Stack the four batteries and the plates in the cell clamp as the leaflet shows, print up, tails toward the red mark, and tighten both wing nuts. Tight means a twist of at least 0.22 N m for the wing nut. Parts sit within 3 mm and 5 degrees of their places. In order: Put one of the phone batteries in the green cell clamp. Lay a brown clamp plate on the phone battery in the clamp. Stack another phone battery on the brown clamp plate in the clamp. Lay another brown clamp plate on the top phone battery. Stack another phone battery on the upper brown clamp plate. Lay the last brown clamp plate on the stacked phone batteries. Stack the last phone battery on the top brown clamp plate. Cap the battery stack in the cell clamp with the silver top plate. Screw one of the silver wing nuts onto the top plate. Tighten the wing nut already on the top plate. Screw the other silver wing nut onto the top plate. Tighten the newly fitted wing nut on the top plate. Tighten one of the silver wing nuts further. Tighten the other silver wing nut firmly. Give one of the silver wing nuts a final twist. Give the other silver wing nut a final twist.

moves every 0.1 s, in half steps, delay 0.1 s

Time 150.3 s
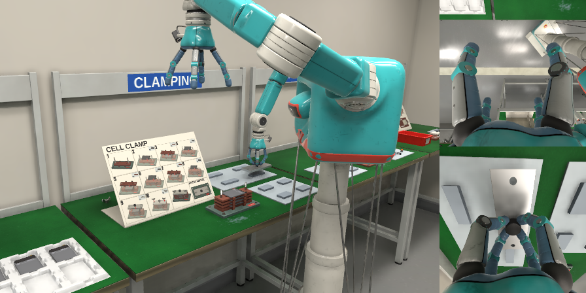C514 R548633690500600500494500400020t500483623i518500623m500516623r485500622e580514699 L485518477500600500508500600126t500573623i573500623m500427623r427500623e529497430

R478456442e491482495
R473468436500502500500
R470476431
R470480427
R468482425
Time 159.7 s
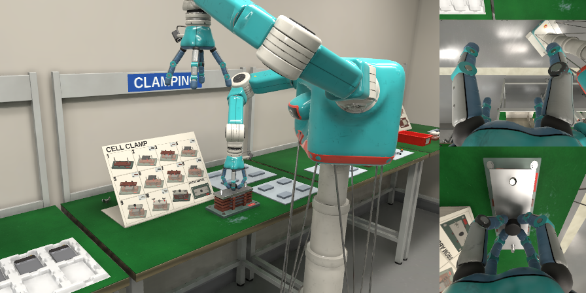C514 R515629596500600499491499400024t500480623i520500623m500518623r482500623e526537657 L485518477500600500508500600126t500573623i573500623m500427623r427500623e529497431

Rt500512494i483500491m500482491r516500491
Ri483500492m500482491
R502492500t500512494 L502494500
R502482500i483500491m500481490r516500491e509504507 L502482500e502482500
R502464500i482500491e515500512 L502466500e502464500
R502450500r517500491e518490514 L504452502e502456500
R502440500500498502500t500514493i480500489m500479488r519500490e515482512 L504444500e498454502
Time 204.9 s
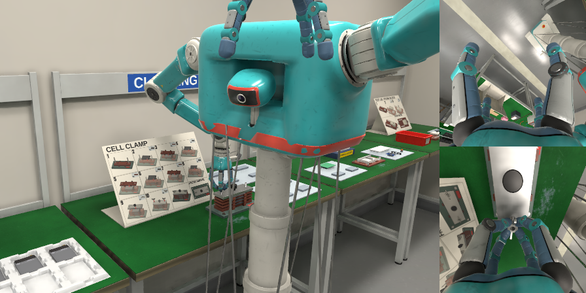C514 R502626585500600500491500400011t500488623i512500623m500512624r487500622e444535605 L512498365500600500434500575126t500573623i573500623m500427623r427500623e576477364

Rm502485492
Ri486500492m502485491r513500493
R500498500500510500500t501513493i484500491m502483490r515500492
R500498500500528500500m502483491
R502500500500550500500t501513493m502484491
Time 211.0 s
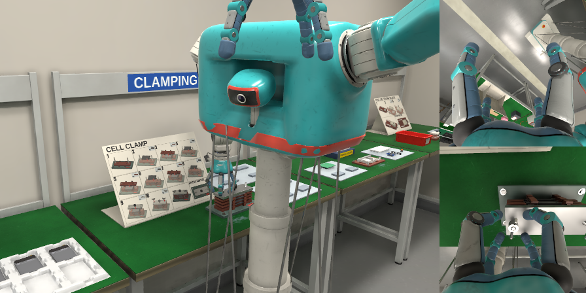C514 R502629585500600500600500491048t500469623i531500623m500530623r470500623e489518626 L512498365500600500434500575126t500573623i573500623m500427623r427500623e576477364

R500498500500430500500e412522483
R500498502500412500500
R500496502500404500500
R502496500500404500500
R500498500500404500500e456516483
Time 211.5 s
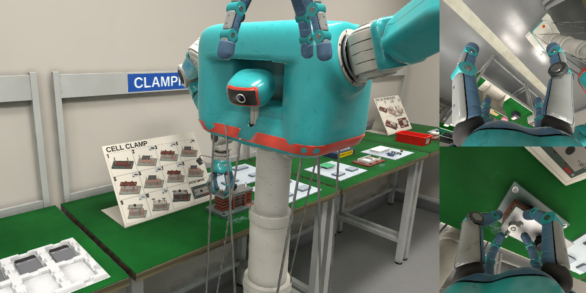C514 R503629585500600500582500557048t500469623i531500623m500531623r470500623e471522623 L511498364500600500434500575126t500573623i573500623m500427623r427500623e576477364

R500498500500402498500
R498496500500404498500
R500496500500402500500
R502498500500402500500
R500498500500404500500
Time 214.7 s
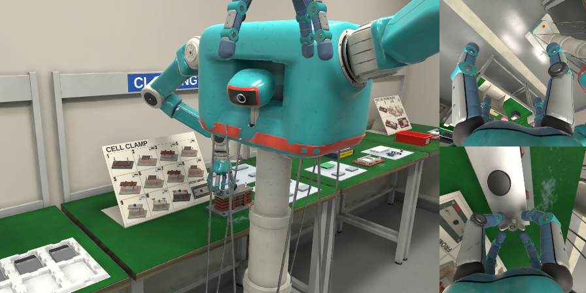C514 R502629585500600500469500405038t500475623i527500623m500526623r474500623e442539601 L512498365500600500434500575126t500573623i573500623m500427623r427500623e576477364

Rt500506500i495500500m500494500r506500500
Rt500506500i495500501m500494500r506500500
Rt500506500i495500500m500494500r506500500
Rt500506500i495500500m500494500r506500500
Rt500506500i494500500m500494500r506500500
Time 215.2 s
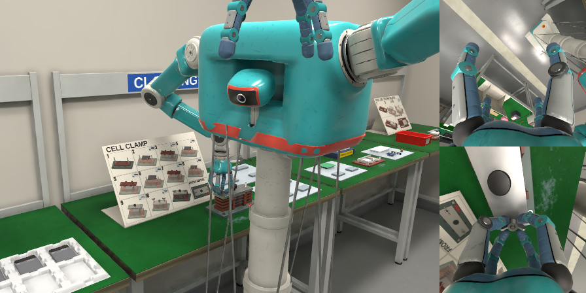C514 R502629585500600500469500405020t500484624i520500624m500518624r483500624e442539601 L512498365500600500434500575126t500573623i573500623m500427623r427500623e576477364

Rt500500499i494500500m500494499r506500499
Ri494500500m500494500r506500500
Rt500504499i498500499m500497499r502500499
Rt500509497i492500496m500493496r508500496
Rt500514494i486500492m500487492r514500491
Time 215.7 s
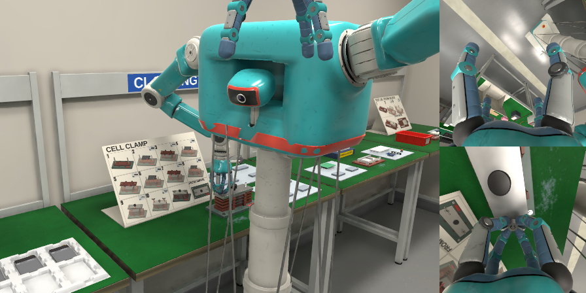C514 R502629585500600500469500405014t500485624i515500624m500512624r488500624e442539601 L512498364500600500434500575126t500573623i573500623m500427623r427500623e576477364

Rt500515492i483500490m500483490r517500490
hold
Rm500485491r515499491
Ri483499491r515499491
R502496500500502500500i483499491
R502496500500516500500
R502498500500532500500
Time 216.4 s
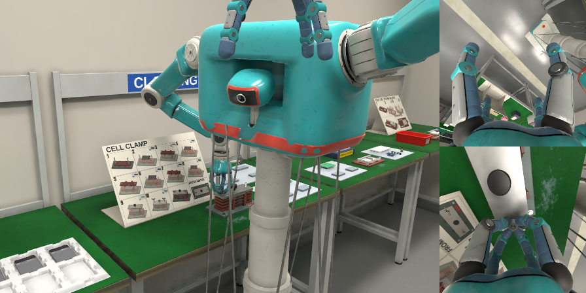C514 R502629585500600500467500406010t500487624i514500623m500510623r490500623e442539601 L511498365500600500434500575126t500573623i573500623m500427623r427500623e576477364

R502498500500550500500
R502498500500564500500i483499491r515499492
R502498500500570500500i483499491r514499492
R502498498498572500500i483499491r514499492
R502500498498572500500i483498491r515498492
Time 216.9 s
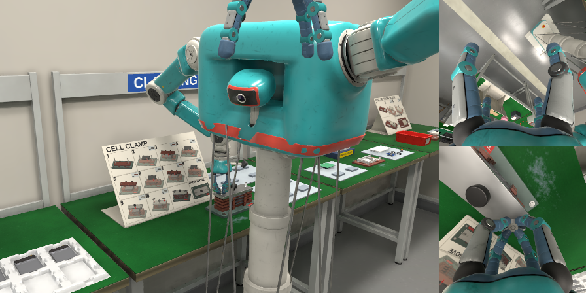C514 R502629586500600501424500436010t500487624i514500623m500510623r490500623e445536605 L512498365500600500434500575126t500573623i573500623m500427623r427500623e576477364

R502500498498572500500i483498491r515498492
R502498496500572500500i483498491m501486492r515498492
R502498496500574500500i483498491m501486492r515498491
R500498496498572500500i483498491m501486492r515498491
R500500496498572500500i483498491m501486492r515498491
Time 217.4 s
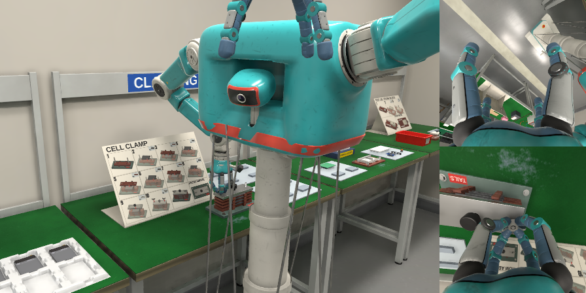C514 R502629586500600501400500498010t500487624i514500623m500511623r490500623e450532611 L512498365500600500434500575126t500573623i573500623m500427623r427500623e576477364

R499500494498572502500i483498491m501486492r515498491
R499498494498572502500i483498491m501486492r515498491
R497498494498572500500i483498491m501486492r515498491
R497500494500572500500i483497491m501486492r515497491
R497500494500572502500i483497491m501486492r515497491
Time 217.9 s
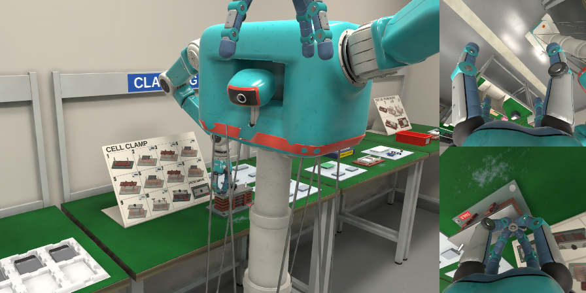C514 R503629586501600500421500562010t500487624i514500623m500511623r490500623e456529615 L512498365500600500434500575126t500573623i573500623m500427623r427500623e576477364

R495498494498572502500i483497491m501486492r515497492
R495500494498572502500i483497491m501486492r515497492
R493500495500572502500i483497491m501486492r515497491
R493500495500572500500i483497491m501486492r515497491
R494500497498572502500i483497491m501486492r515497491
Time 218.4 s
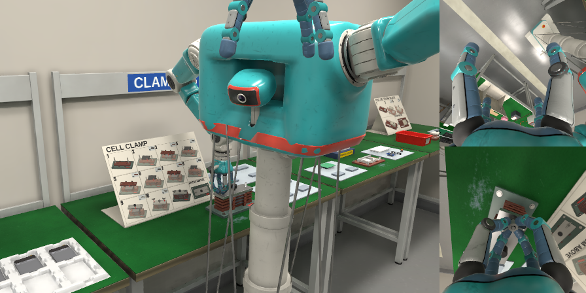C514 R503629586501600501478499597011t500487624i514500623m500511623r489500623e462526619 L512498365500600500434500575126t500573623i573500623m500427623r427500623e576477364

R494500497498572502500i483497491m501485492r515497491
R494500499500572502500i484497491m501485492r515497491
R494500499500574502500i484497491m501485492r515497491
R494500499500574502500i484497491m501485492r515497491
R494500501500572502500i484497491m501484491r515497491
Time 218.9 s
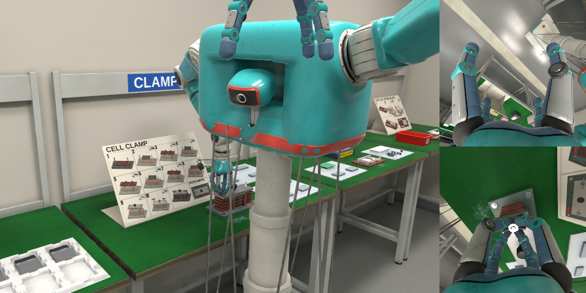C514 R503630585501600500545500589011t500488623i514500623m500512623r489500623e469524622 L512498365500600500434500575126t500573623i573500623m500427623r427500623e576477364

R494500501500570502500i484497491m501484491r515497491
R494500501500572500500i484497491m501484491r515497491
R494500501500572500500i484497491m501484491r515497491
R494500501500572502500i484497491m501484491r515497491
R496500502500570502500i484497491m501484491r515497491
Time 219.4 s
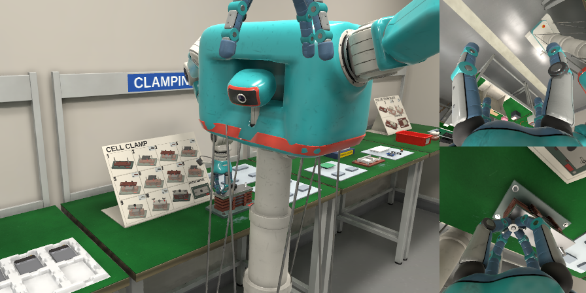C514 R503630585501600500591499542011t500488623i514500623m500512623r489500623e477521625 L512498365500600500434500575126t500573623i573500623m500427623r427500623e576477364

R496500502500558502500i484497491m501484491r515497491
R496500502502540500500i484497491m501484491r515497491
R496500502502522500500i484497491m501484491r515497491
Ri484497491r515497492
Ri484497491r515497492
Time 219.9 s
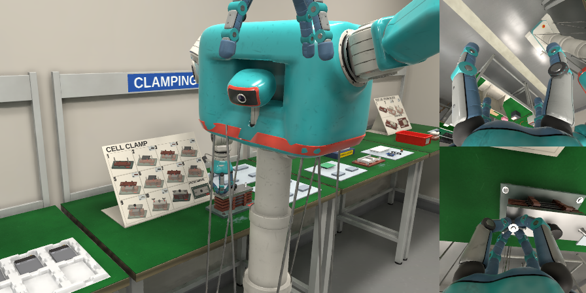C514 R503630585501600500600499504011t500488623i514500623m500512623r489500623e485519626 L512498364500600500434500575126t500573623i573500623m500427623r427500623e576477364

Ri484497491m501484491r515497491
Ri484497491m501484491r515497491
R496498502i484497491m501484491r515497491
Ri484497491m501484491r515497491
Ri484497491m501484491r515497492
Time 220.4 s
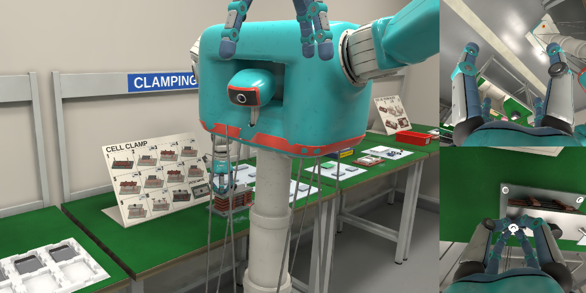C514 R503630585501600500600499504011t500488623i514500623m500512623r489500623e485519626 L512498365500600500434500575126t500573623i573500623m500427623r427500623e576477364

Ri484497491m501484491r515497492
Ri484497491m501484491r515497491
Rt500510495i488498494m501488494r512498494
Rt500503498i496499498m500496498r504499498
Rt500499500i501500500m500501500r499500500
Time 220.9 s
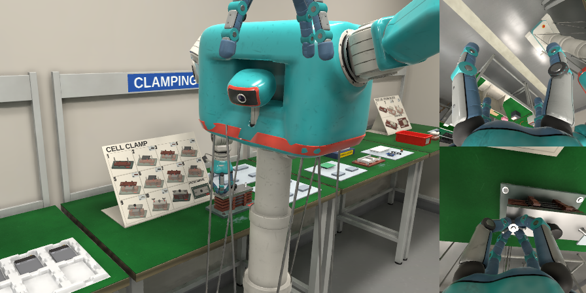C514 R503630585501600500600499504011t500488623i514500623m500512623r489500623e485519626 L512498365500600500434500575126t500573623i573500623m500427623r427500623e576477364

Rt500498500i502500500m500502500r498500500
Rt500497500i503500500m500503500r497500500
Rt500496500i504500500m500503500r496500500
Rt500489500i511500500m500512499r486500500
R500498500t500485500i514500500m500517499r479500499
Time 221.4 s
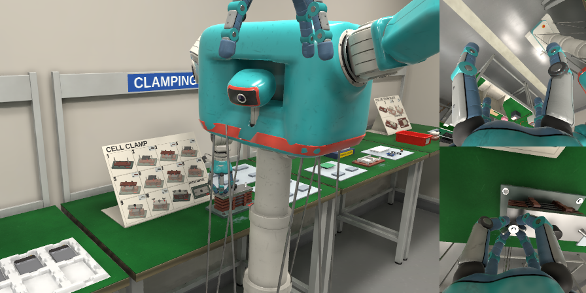C514 R502630585500600500600500504020t500483624i518500623m500517624r485500623e485519626 L512498365500600500434500575126t500573623i573500623m500427623r427500623e576477364

Ri511500500m500513500
Rr492500500
Rm500502500r499500500
Rr502500501
hold
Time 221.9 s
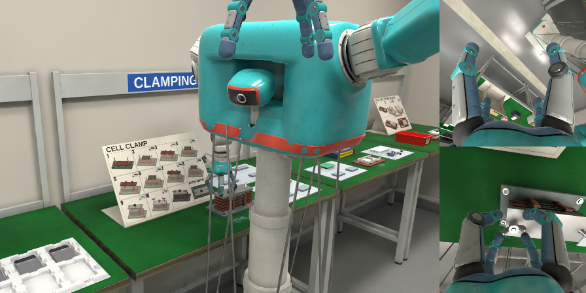C514 R502630585500600500600500504048t500469624i530500623m500531623r468500623e485519626 L512498365500600500434500575126t500573623i573500623m500427623r427500623e576477364

hold
R500498500500480500500e474506497
R502498500498456500500e443514490
R500496500500430500500e432518485
R498496500500410500500
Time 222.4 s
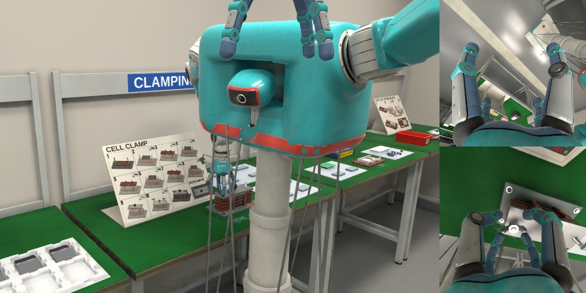C514 R502630585500600500596500527048t500469624i531500623m500531623r469500623e479521625 L512498365500600500434500575126t500573623i573500623m500427623r427500623e576477364

R500496502500402500500
R502498502500402500500
R500498500500402500500
R500496500500402500500
R500496500500402500500
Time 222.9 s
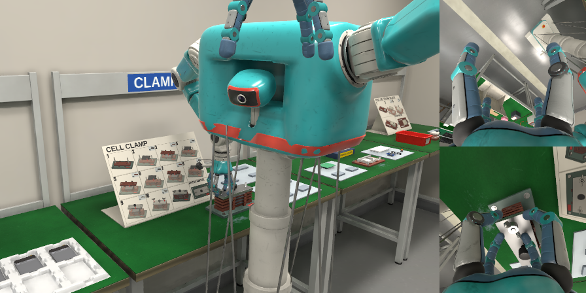C514 R502630585500600500536500593048t500469624i531500623m500531623r469500623e466525621 L512498365500600500434500575126t500573623i573500623m500427623r427500623e576477364

R500498502500402500500
R500498502500402500500
R500498502500402500500
R500498500500400500500
R500496500500400500500e467516475
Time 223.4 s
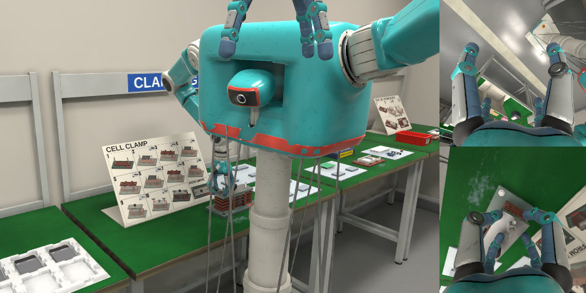C514 R502630585500600500445500584048t500469624i531500623m500531623r469500623e458528616 L512498365500600500434500575126t500573623i573500623m500427623r427500623e576477364

R500496500502402500500
R500496500502402500500
R502498500500402498500
R500498500500402500500
R500496500500400500500
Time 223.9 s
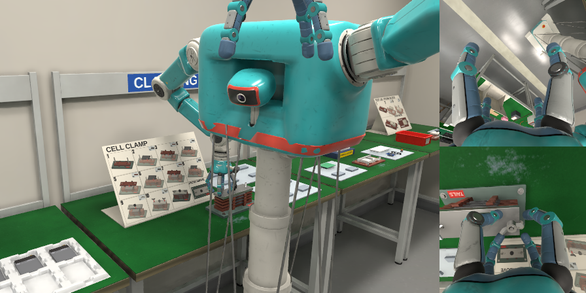C514 R502630585500600500400500505048t500469624i531500623m500531623r469500623e450532610 L512498365500600500434500575126t500573623i573500623m500427623r427500623e576477364

R500496500500400500500
R500496500500402500500
R500496500500402500500
R502496500500402500500
R502498500500402500500e483518476
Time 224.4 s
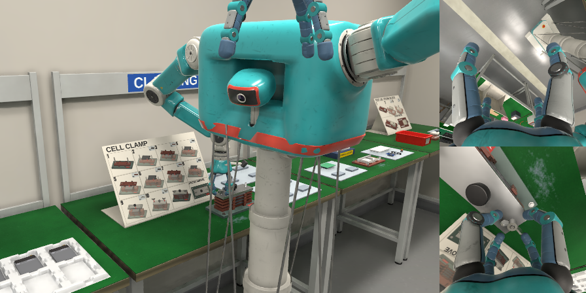C514 R502629585500600500438500421048t500469624i531500623m500531623r469500623e444537603 L512498365500600500434500575126t500573623i573500623m500427623r427500623e576477364

R500498502502402500500e493508491
R500498502502404500500e500500500
R500498502500422500500e502498502
R500498502500444500500
R500498500500470500500
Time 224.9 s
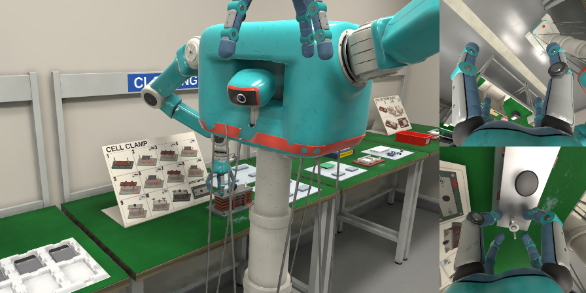C514 R502630585500600500516500401048t500469624i531500623m500531623r469500623e442539600 L512498365500600500434500575126t500573623i573500623m500427623r427500623e576477364

hold
hold
hold
hold
R502496500
R502496498t500505500i496500500m500496500r505500500
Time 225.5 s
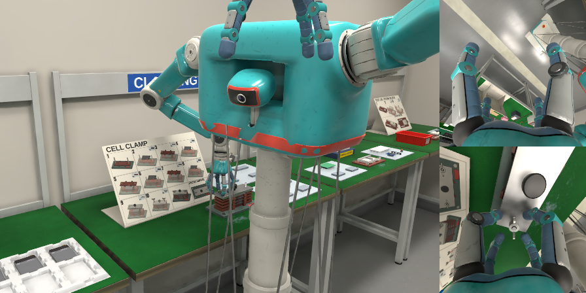C514 R502630585500600500525500403048t500469624i531500623m500531623r469500623e441540599 L512498365500600500434500575126t500573623i573500623m500427623r427500623e576477364

Rt500506500i495500500m500495500r506500500
Rt500506500i495500500r506500500
Rt500506500i495500500m500495500r506500500
Rt500506500i495500500m500495500r506500500
Rt500506500i495500500m500495500r506500500
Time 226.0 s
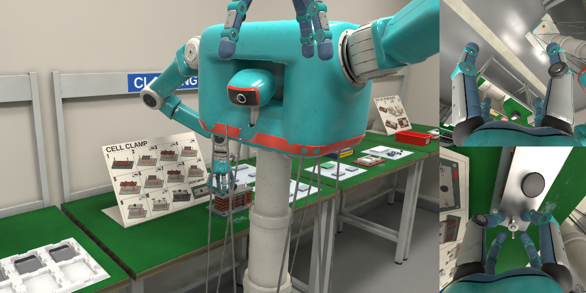C514 R502629585500600500525500403036t500476624i525500623m500526623r476500624e441540599 L512498365500600500434500575126t500573623i573500623m500427623r427500623e576477364

Rt500506500i495500500m500495500r506500500
Rt500506500i495500500m500495500r506500500
Rt500506500i495500500m500495500r506500500
Rt500506500i495500500m500495500r506500500
Rt500501499i495500500m500495500r507500499
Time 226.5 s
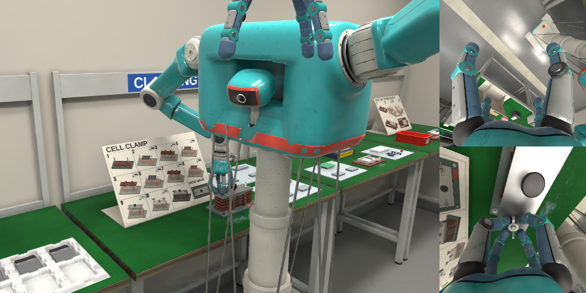C514 R502629585500600500525500403020t500485624i518500623m500518623r484500624e441540599 L512498365500600500434500575126t500573623i573500623m500427623r427500623e576477364

Ri494500500m500495500r507500499
Ri500500499m500495500r506500499
Ri500500499m500494500r501500499
Ri496500498m500498499r503500498
Rt500506498i488500496m500493496r509500496
Rt500510495i483500492m500487492r516500492
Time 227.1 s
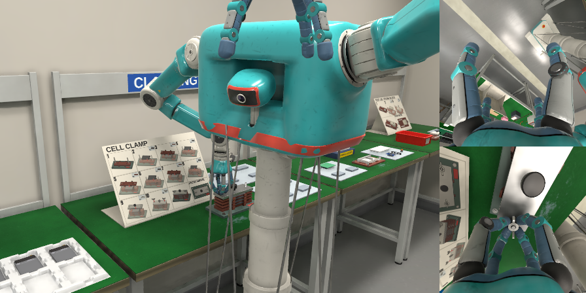C514 R502629585500600500525500403014t500485623i516500624m500512624r489500624e441540599 L512498364500600500434500575126t500573623i573500623m500427623r427500623e576477364

Rt500509496i485500494m500489494r514500493
Ri486500493
R502496502500502500500
R502496502500514500500
R500498500500532500500
R502498500500550500500
R502498500500564500500
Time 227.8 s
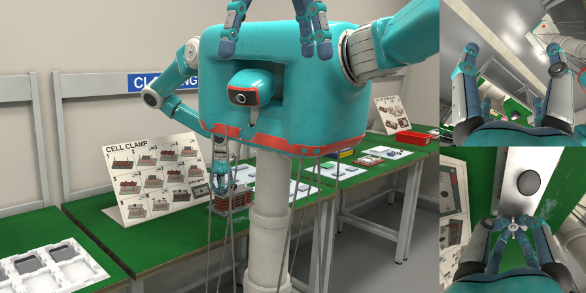C514 R502630585500600500513500401011t500486623i515500624m500511623r490500624e442539600 L511498364500600500434500575126t500573623i573500623m500427623r427500623e576477364

R502498500500570500500
R502496500500570500500t500510495i485499493m500489494r515499492
R504496498498572500500t500511494i483499492m500487493r516499491
R504496498498572500500t500512493i482499490m500486492r518499489
R504496498500570500500i482499490r518499489
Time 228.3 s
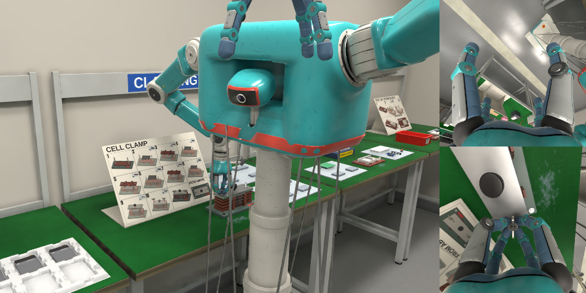C514 R502630585500600500450500413011t500486623i514500624m500511623r490500624e446535607 L511498365500600500434500575126t500573623i573500623m500427623r427500623e576477364

R504496498500570500500i482499490r518499489
R504496496498572500500i482499490r518499489
R504496496498572500500i482499490r518499489
R504496496498570500500i482498491r518499490
R503498494498570500500i482498491r518498490
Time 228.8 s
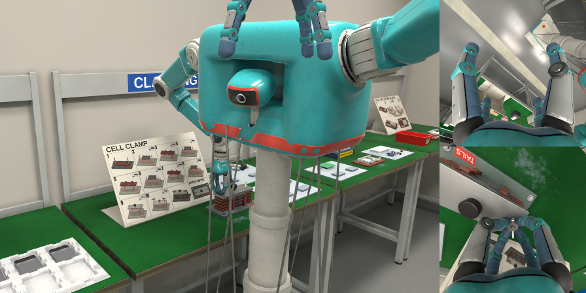C514 R502630586500600501407500464011t500486623i514500623m500510622r490500624e451532612 L512498365500600500434500575126t500573623i573500623m500427623r427500623e576477364

R503498494498572500500i482498490r518498489
R501496494498572500500i482498490r518498489
R501496492498572500500i482498490r518498489
R501496492498570500500i482498490r518498489
R501496492498570500500i482498490r518498489
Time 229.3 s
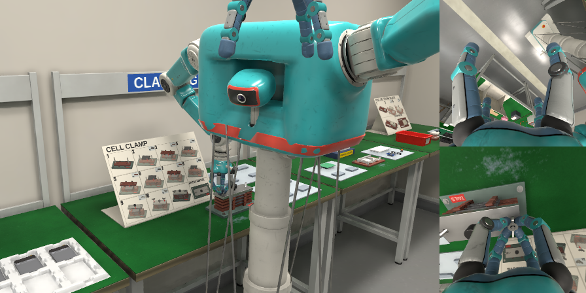C514 R502630586500600501405500531011t500486623i514500624m500510622r490500624e457529616 L512498365500600500434500575126t500573623i573500623m500427623r427500623e576477364

R499496492498572500500i482498490r518498489
R499496492498572500500i482498490r518498489
R499496492498570500500i482497490r518497489
R497496492498570500500i482497490r518497489
R497496492498572500500i482497490r518497489
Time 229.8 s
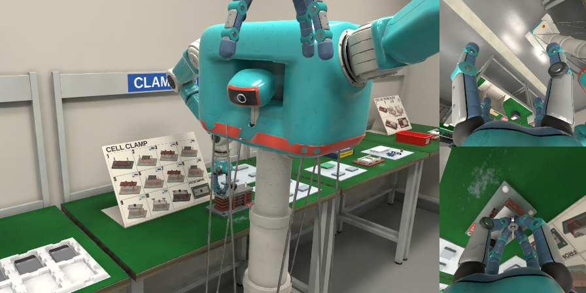C514 R503630586500600501445500583011t500486623i514500624m500510623r490500624e463526619 L512498365500600500434500575126t500573623i573500623m500427623r427500623e576477364

R497496492500572502500i482497490r518497489
R495496492500570502500i482497490m500487492r518497489
R495496492498570502500i482497490r518497489
R495496492498572502500i482497490m500487493r518497489
R493496495500572500500i482497490r518497489
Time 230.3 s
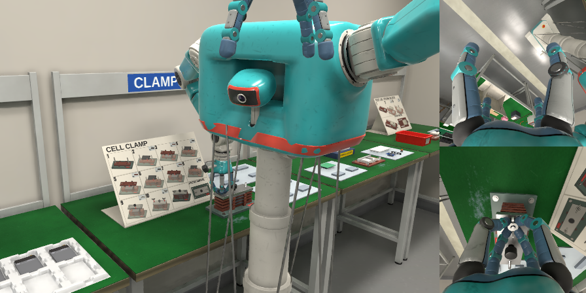C514 R503630586500600500509500600011t500487623i514500624m500511623r490500624e470523622 L512498365500600500434500575126t500573623i573500623m500427623r427500623e576477364

R493496495500570500500i482497490r518497489e515494504
R493496495500570502500i482497491r518497489e506498501
R494496497500570502500i482497490m500487493r518497489e502500500
R494496497498570502500t500513493i482497490r518497489e498500500
R494496497500570502500t500512493i482497490r518497489e500500500
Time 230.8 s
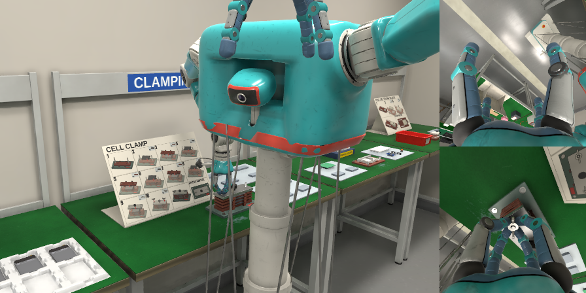C514 R503630585501600500570499571011t500487623i514500624m500511623r490500624e474522624 L512498365500600500434500575126t500573623i573500623m500427623r427500623e576477364

R494496499500570502500i482497490r518497489e500498500
R494496499500568502500i482497490r518497489e498498500
R494496501500556502500t500512494i482497490r518497489e496500500
R494496501500540502500i482497490r518497489
R494496501500522500500i482497490m500488493r518497489
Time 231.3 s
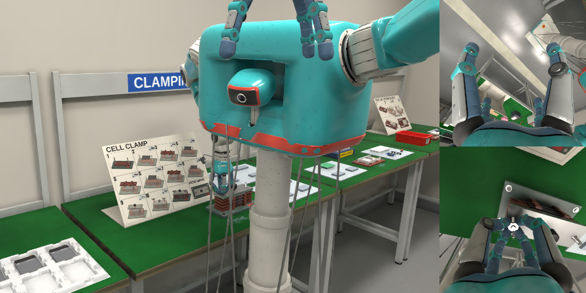C514 R503630585500600500599500517011t500487623i515500624m500511623r490500624e474522624 L512498365500600500434500575126t500573623i573500623m500427623r427500623e576477364

Rt500512493i482496490r518497489
Ri482496490r518496489
Ri482496490r518496489
Ri482496490r518496489
Ri482496490r518496489
Ri482496490r518496489
Ri482496490r518496489
Ri482496490r518496489
Ri482496490r518496489
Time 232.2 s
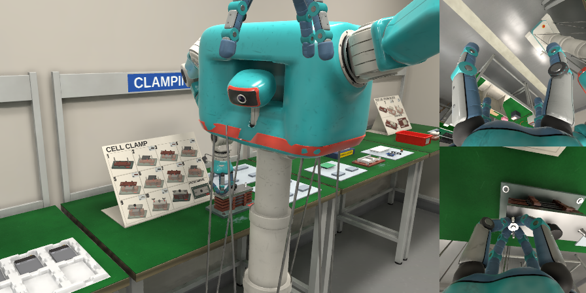C514 R503630585501600500600499506011t500487623i515500624m500511623r490500624e475522624 L512498365500600500434500575126t500573623i573500623m500427623r427500623e576477364

R500498500500500500500i482496490r518496489
Ri482496490r518496489
Ri481496490r517496490
Ri481496490r517496490
Rt500510494i484497491m500491495r515498491
Rt500504498i493498497m500496498r506498497
Rt500499500i501500500m500501500r499500500
Rt500498500i502500500m500502500r498500500
Rt500497500i503500500m500503500r497500500
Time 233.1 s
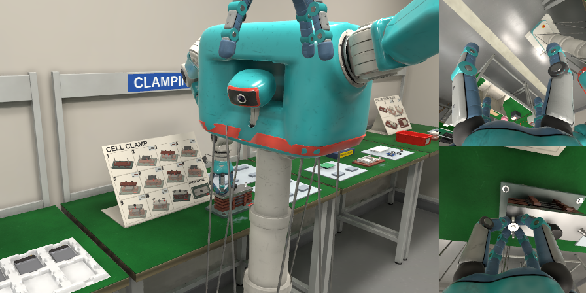C514 R503630585501600500600499506013t500485623i516500624m500512623r489500624e475522624 L512498365500600500434500575126t500573623i573500623m500427623r427500623e576477364

Rt500496500i503500500m500504500r496500500
Rt500490500i509500499m500511500r487500499
Rt500486500i513500499m500516500r482500499
Rt500490500r485500500
Rm500509500
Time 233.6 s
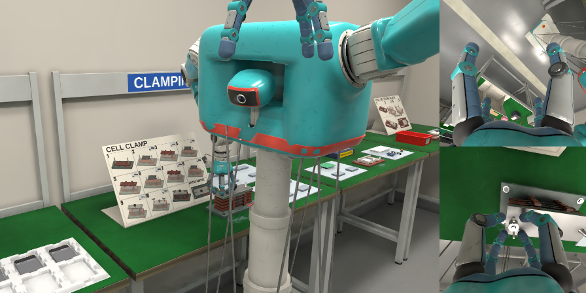C514 R503630585501600500600499506038t500472623i526500623m500524623r475500623e475522624 L512498365500600500434500575126t500573623i573500623m500427623r427500623e576477364

Rt500498500i503500500
hold
hold
hold
R498496500500476502500
R496494500500450502500
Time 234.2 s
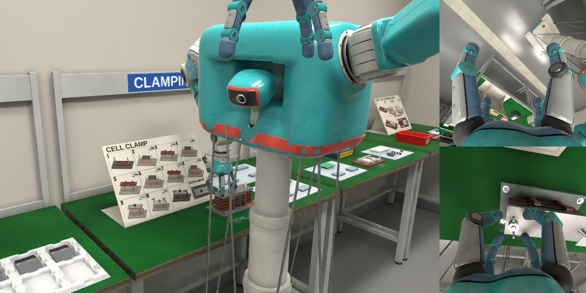C514 R503630585501600500600499509048t500469623i531500623m500530623r470500623e475522624 L512498365500600500434500575126t500573623i573500623m500427623r427500623e576477364

R498496500500426500500
R500498500500406500500
R500498502500396500500
R500496502500396500500
R500496500500396500500
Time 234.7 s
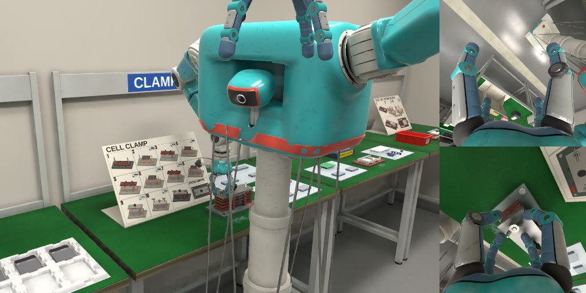C514 R502630585500600500562500578048t500469623i531500623m500530623r470500623e466525621 L512498365500600500434500575126t500573623i573500623m500427623r427500623e576477364

R500498500500396500500
R500498500500398500500
R500496500500396500500
R500496500500396500500e465518478
R500498500500398500500
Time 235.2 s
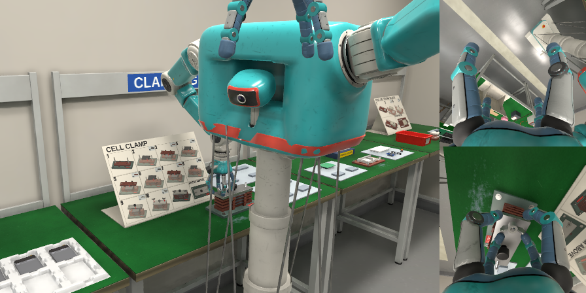C514 R502629585500600500468500595048t500469623i531500623m500530623r470500623e458528616 L512498365500600500434500575126t500573623i573500623m500427623r427500623e576477364

R500498500500396500500
R500496500500396500500
R500498500500396500500
R502498500502396500500
R502498502502396500500
